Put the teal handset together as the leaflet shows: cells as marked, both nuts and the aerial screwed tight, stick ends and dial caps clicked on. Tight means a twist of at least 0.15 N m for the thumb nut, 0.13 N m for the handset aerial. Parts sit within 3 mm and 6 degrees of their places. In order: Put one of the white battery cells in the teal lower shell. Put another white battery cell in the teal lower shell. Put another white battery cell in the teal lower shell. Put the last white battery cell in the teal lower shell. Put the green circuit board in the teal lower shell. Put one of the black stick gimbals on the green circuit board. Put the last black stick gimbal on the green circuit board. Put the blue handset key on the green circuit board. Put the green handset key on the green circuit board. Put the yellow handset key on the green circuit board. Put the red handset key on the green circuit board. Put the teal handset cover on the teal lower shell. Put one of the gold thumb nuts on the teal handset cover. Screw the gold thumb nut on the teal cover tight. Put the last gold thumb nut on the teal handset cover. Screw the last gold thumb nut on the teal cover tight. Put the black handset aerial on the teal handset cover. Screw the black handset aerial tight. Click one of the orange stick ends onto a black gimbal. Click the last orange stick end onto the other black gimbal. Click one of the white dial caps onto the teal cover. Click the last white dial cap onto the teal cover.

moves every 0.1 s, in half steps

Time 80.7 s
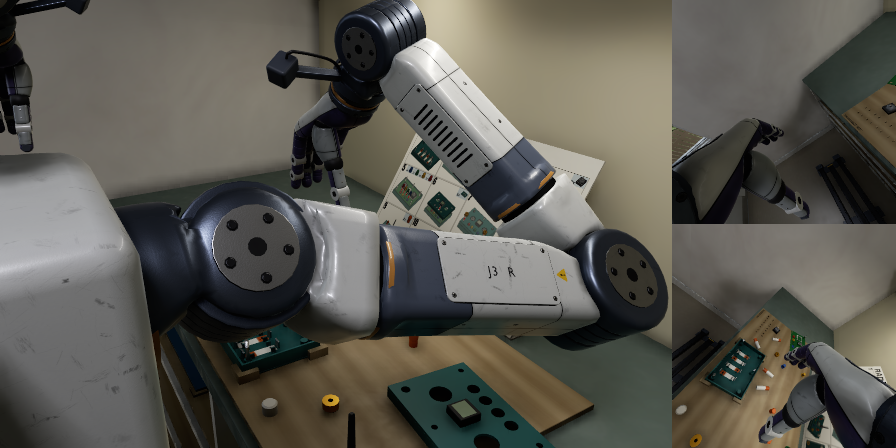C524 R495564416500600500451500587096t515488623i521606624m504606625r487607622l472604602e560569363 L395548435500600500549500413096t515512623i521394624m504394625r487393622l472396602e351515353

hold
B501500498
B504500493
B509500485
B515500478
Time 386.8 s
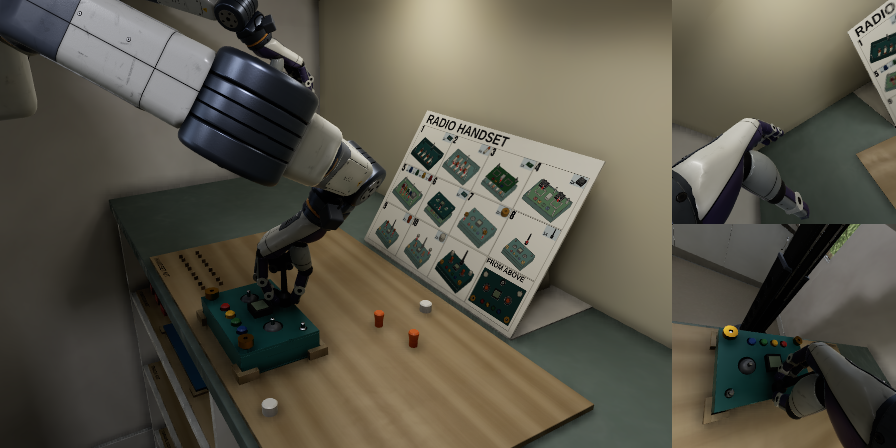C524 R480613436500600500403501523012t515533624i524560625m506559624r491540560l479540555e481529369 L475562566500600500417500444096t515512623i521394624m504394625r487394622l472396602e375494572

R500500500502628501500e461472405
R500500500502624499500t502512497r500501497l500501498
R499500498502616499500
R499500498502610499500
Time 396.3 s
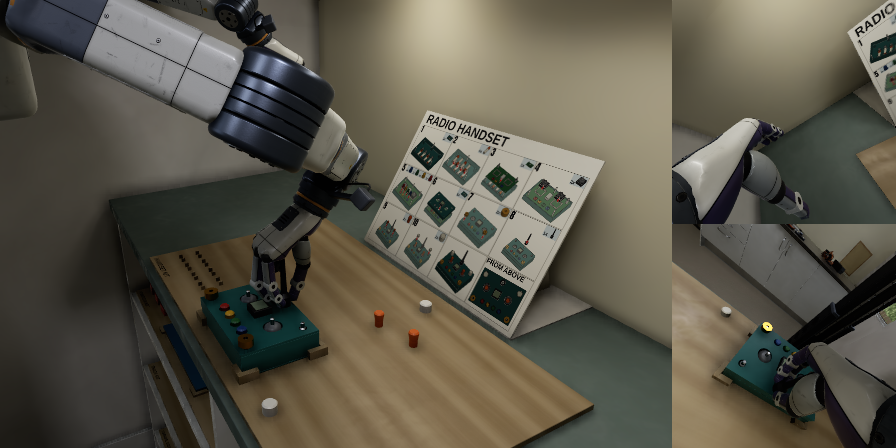C524 R480613436500600499409500459010t514533625i524557626m507560625r490540562l479539556e484530382 L475562566500600500417500444096t515512623i521394624m504394625r487394622l472396602e375494572

R499502502502612499500r500500497l501501498e479492427
R499502502502612499500t505527489m499487494r500500497l500500498
R501502502502610499500
R501502502502612499500t506527489r500501497l500500498
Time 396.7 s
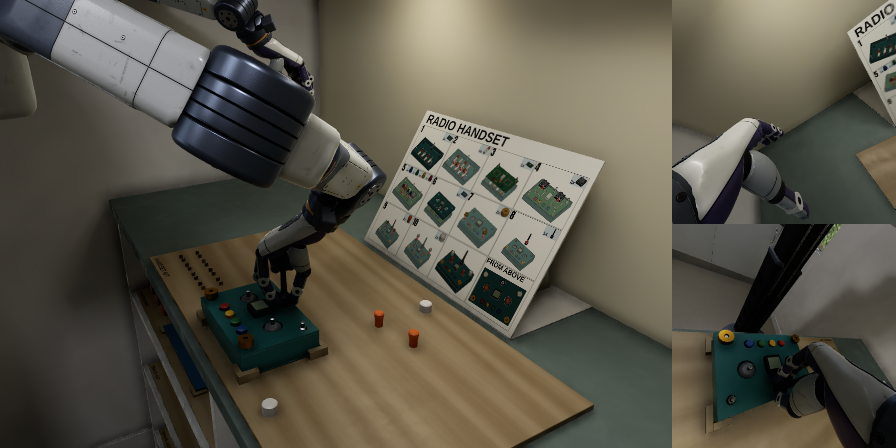C524 R480613436500600499404500529010t512534624i524556625m507561625r490540559l479539553e480529368 L474562565500600500417500444096t515512623i521394624m504394625r487394622l472396602e375494572

R501500502502612499500
R503500503502612499500e466468422
R503500503502596499500t511526490i498490496r499501499l500501499
R503500503502568499500t514526490m498485493
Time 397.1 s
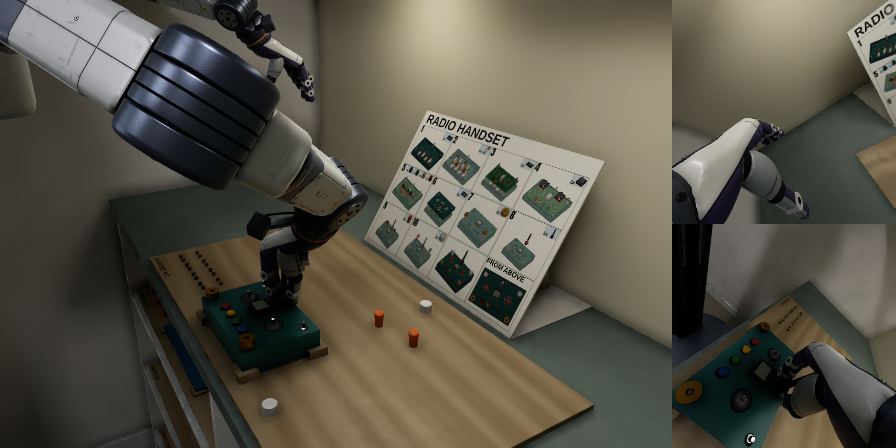C524 R480613436500600499438500579008t507535623i524554625m507562626r490541557l479540552e474524354 L474562565500600500417500444096t515512623i521394624m504394625r487394622l472396602e375494572

R503500503502542499500
R503500503501530498500t516526490i498492497r500501499l500501499
R501500502500488500500
Rt517525490r500501499
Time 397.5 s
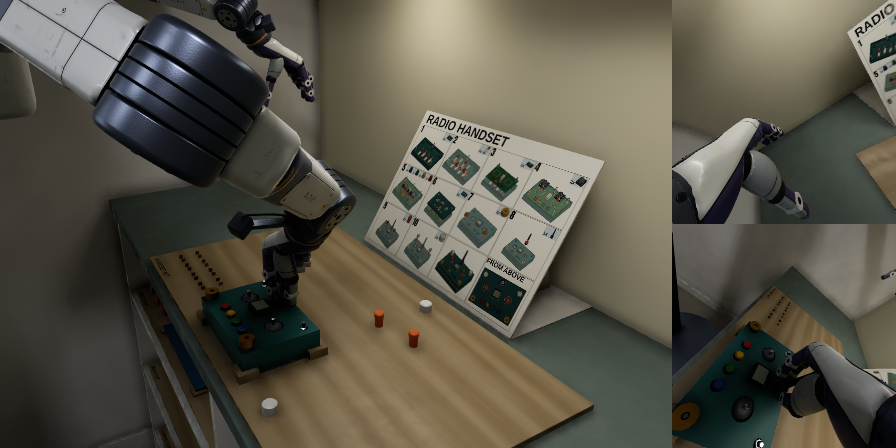C524 R480613436500600500450500586007t508536624i525554625m505561626r490542556l478542551e472522350 L474562565500600500417500444096t515512623i521394624m504394625r487394622l472396602e375494572

hold
Rt517526489i496491496r500501499
hold
R499500502499492498500t509513496i498495498m500492497
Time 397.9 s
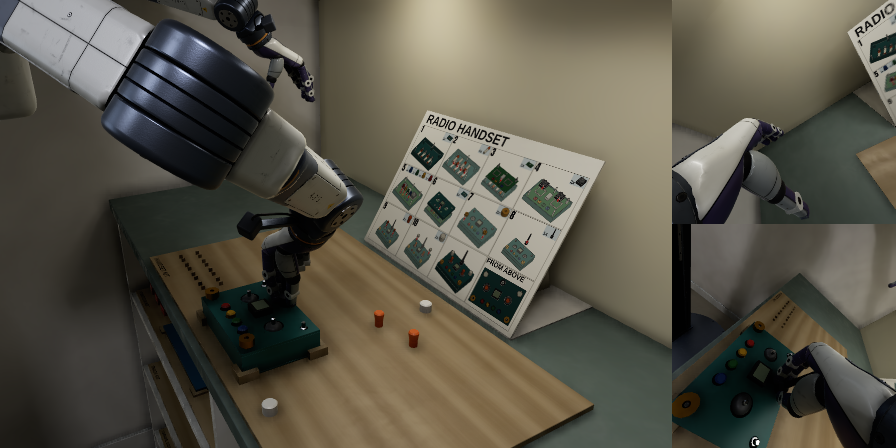C524 R480613436499600500447500585008t509535624i524555625m505561626r490543556l478542551e473523352 L474562566500600500417500444096t515512623i521394624m504394625r487394622l472396602e375494572

R501500504499478498500t501500500i501499500m500499500r500499500
R501502504499464498500t500498500i501502500m500502500
R503502503500458500500t500497500i501504500m500504500
R503500503500464500500t502494500i501511500m500508500r500499502l500499501
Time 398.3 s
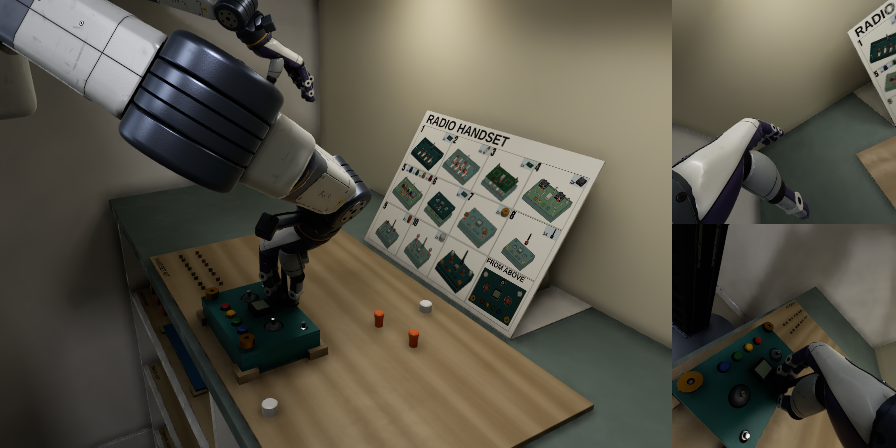C524 R480613436500600500430500571015t509531624i525558625m505564626r490542556l478542551e474525355 L474562566500600500417500444096t515512623i521394624m504394625r487394622l472396602e375494572

Rt505494500i501511500m501506500r500499503l501498505
R500498500t505496500i498509500m501501500r500499507l500499504
Rt504499500i498502500l500499503
Rr500499504l500499504
